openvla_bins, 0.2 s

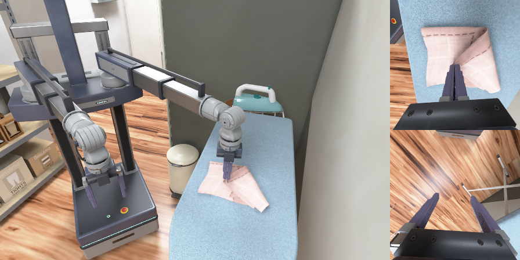R -275 219 744, 0 83 56, 89 -25 38, 80. L 113 163 828, 0 83 55, 99 6 -10, 1. Camera 1509, 0 -83 -56

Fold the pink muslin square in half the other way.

128 128 128 128 128 128 255 120 124 134 128 151 143 0
